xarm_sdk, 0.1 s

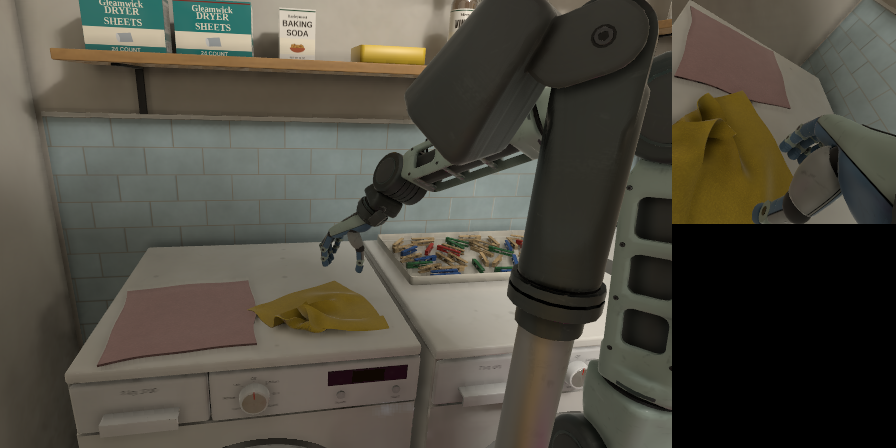R 675 233 949, 0 0 -100, 57 82 0, 58, tips 12 4 104, 17 75 105, 3 74 105, -11 75 102, -23 75 92. Camera -96 398 1294, 93 -18 -31, -18 -98 3
arm.set_servo_cartesian([674.9, 233.1, 949.3, -179.9, -0.1, 145.1])
arm.set_gripper_position(611)
arm.move_thumb(12.4, 4.1, 104.5)
arm.move_index(17.4, 74.7, 105.3)
arm.move_middle(3.3, 74.5, 105.2)
arm.move_ring(-10.7, 74.8, 102.5)
arm.move_little(-22.7, 75.4, 91.5)

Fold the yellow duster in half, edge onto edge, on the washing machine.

arm.set_servo_cartesian([685.1, 252.7, 944.2, -180.0, -0.3, 159.6])
arm.set_gripper_position(686)
arm.move_thumb(12.4, -0.5, 104.5)
arm.move_index(17.4, 78.9, 105.3)
arm.move_middle(3.3, 79.2, 105.2)
arm.move_ring(-10.6, 79.6, 102.5)
arm.move_little(-23.7, 80.4, 89.9)
